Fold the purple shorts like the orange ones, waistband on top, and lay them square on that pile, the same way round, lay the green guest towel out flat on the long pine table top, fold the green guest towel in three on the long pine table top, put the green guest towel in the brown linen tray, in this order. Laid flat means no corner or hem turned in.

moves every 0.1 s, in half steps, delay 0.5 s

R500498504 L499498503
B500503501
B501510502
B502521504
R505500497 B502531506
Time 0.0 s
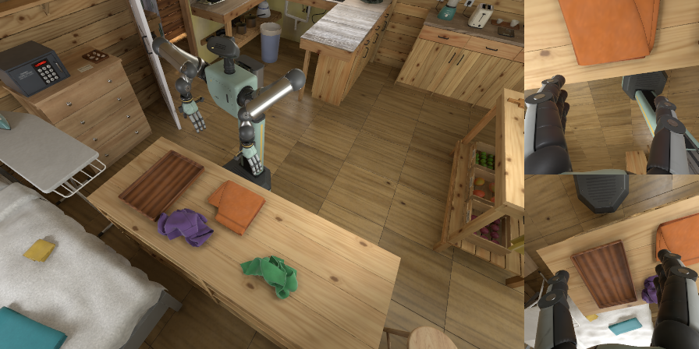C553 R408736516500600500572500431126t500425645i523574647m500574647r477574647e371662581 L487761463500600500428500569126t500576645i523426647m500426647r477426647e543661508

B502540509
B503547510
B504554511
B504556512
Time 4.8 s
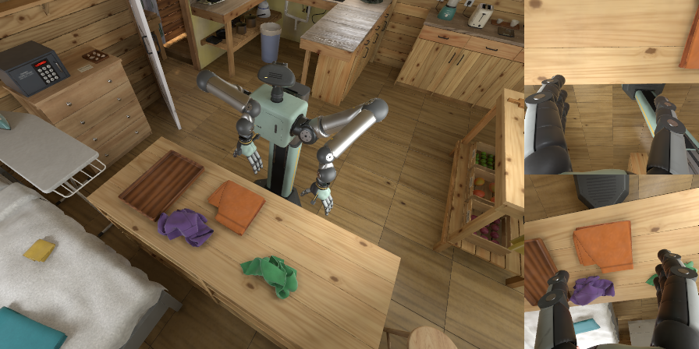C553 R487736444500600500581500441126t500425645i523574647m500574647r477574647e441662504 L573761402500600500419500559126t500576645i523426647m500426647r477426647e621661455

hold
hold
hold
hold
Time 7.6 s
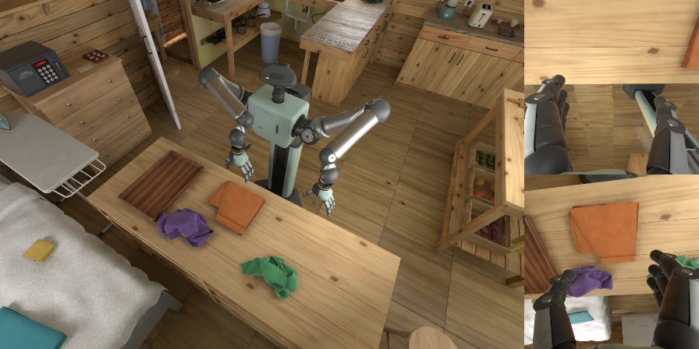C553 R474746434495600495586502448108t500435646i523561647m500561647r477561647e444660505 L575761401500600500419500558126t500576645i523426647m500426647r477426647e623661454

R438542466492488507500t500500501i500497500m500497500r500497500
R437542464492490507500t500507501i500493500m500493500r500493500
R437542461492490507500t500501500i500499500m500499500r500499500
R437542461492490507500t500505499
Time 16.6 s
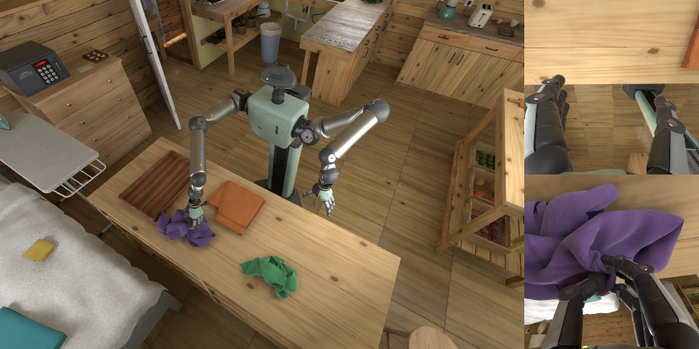C553 R413807392481592467582497443002t500491644i523494643m500510649r477494643e425713485 L574761401500600500419500558126t500576645i523426647m500426647r477426647e623662454

R497410504493496504500
R501408502490496506500e501452522
R500408504488498507500
R505408504486498508500
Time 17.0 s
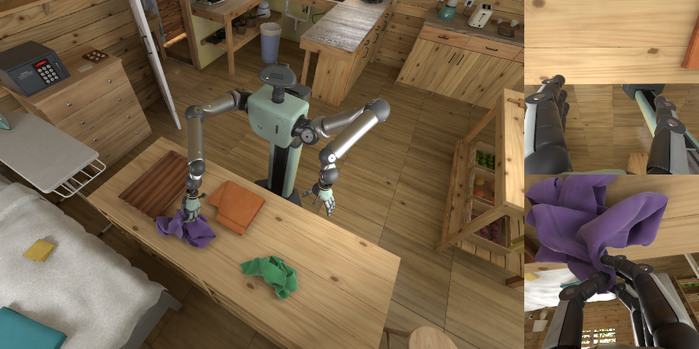C553 R412788392477589461583498445002t500491644i523494643m500510649r477493643e422701490 L574761401500600500419500558126t500576645i523426647m500426647r477426647e624661454

R504410503483498507500
R504410503483498507500e500462530
R501410502483500507500
R504410500483498507500
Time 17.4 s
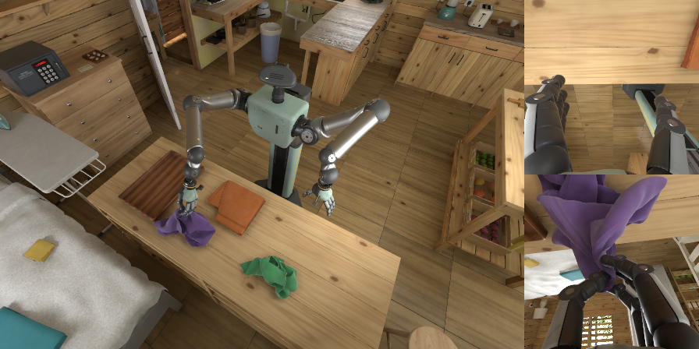C553 R412769392474585455585498447002t500491644i523494643m500511649r477493642e421690496 L574761401500600500419500558126t500576645i523426647m500426647r477426647e623661454

R506408499483498507500
R507410501483498507500e508466523
R509410500483498507500
R509412500483498507500
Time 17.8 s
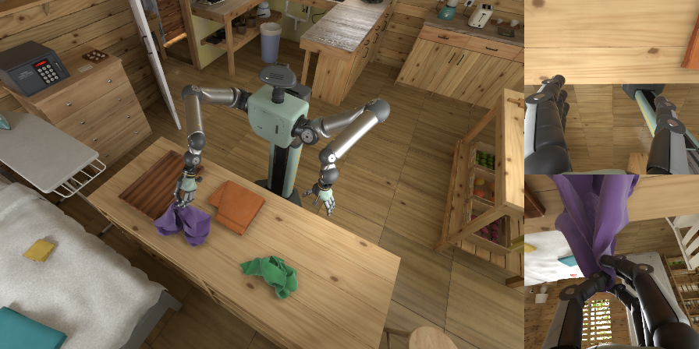C553 R412750392470578445585496448001t500491644i523494643m500511649r477493642e420681503 L574761401500600500419500558126t500576645i523426647m500426647r477426647e623662454

R509412500483498507500
R507414501483498507500e511474519
R507410501483498507500
R511412503484498504500
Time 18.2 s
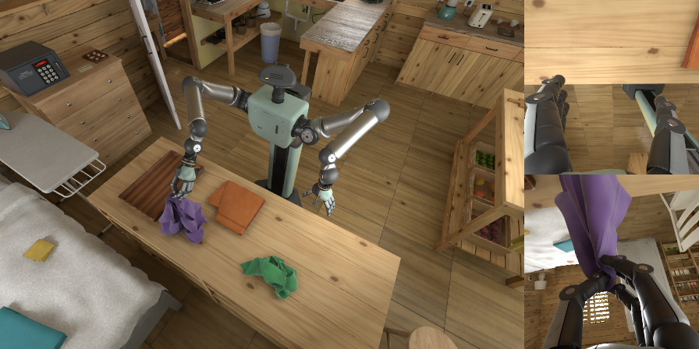C553 R413730391467569435586494450001t500492644i523494643m500511649r477492642e421674509 L574761401500600500419500558126t500576645i523426647m500426647r477426647e623662454

R517412502483498503500
R523416504483498503500m500480492
R528414505483498503500e518476515
R532414508485498502500
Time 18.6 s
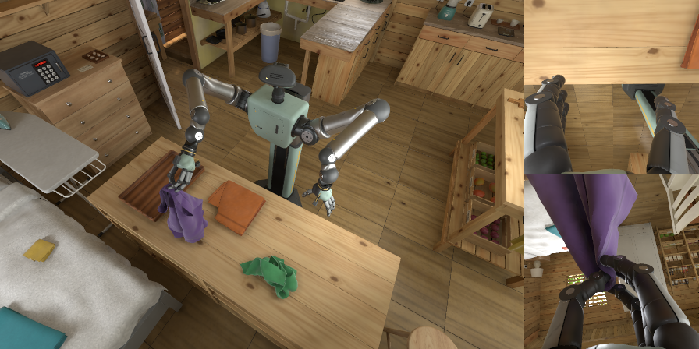C553 R415711389465559427587493452001t500492644i523494643m500511649r477492642e422668514 L574761401500600500419500558126t500576645i523426647m500426647r477426647e623662454

R534416508485496502500
R533418509485496502500i500498499
R530420509483498503500e519480510
R526436506488498502500
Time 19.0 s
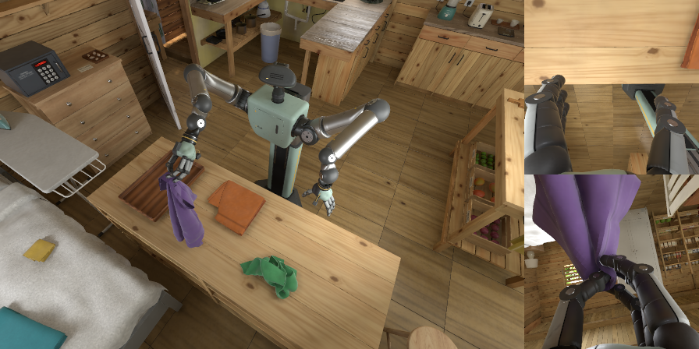C553 R419693389465549420588489455001t500492644i523493642m500511649r477492642e424664518 L574761401500600500419500558126t500576645i523426647m500426647r477426647e623662454

R521452504492498502500
R511474503494500501500
hold
R500498504
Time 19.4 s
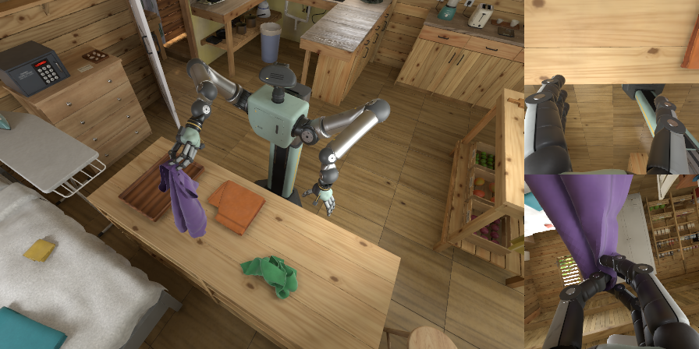C553 R427675390467539414590485458001t500492644i523493642m500512649r477492642e428659522 L574761401500600500419500558126t500576645i523426647m500426647r477426647e623662454

hold
R498496505500500500500
hold
R500498504
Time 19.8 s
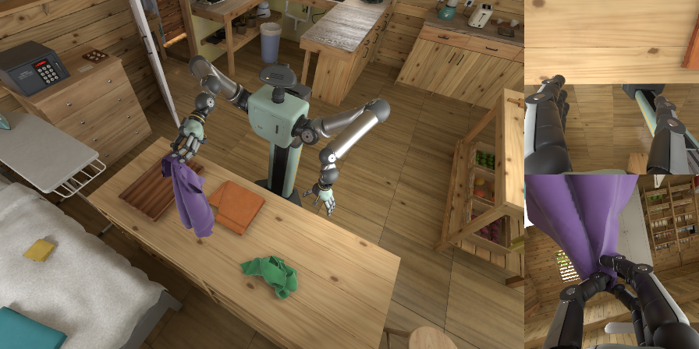C553 R431667390467534412590484460001t500493644i523493642m500512649r477492642e431656523 L575761401500600500419500558126t500576645i523426647m500426647r477426647e623662454

hold
hold
hold
hold
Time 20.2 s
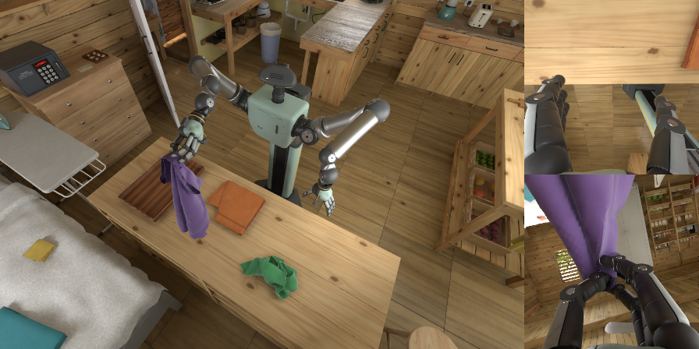C553 R430667390467534412590483460001t500493644i523493642m500512649r477492642e431656523 L574761401500600500419500558126t500576645i523426647m500426647r477426647e623662454

hold
hold
hold
hold
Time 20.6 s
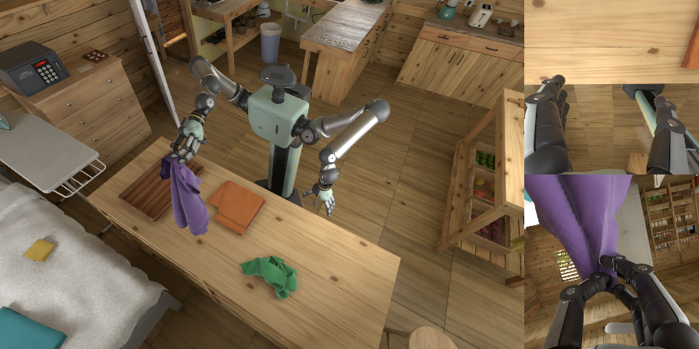C553 R430667390467534412590484460001t500493644i523493642m500512649r477492642e431656523 L574761401500600500419500558126t500576645i523426647m500426647r477426647e623662454

hold
hold
hold
hold
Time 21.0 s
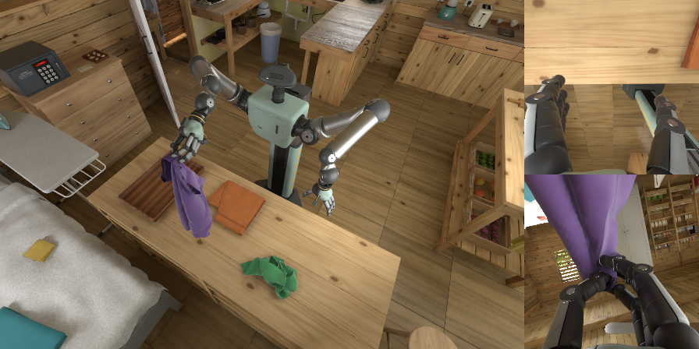C553 R430667390467534412590484460001t500493644i523493642m500512649r477492642e431656523 L574761401500600500419500558126t500576645i523426647m500426647r477426647e623662454

hold
hold
hold
hold
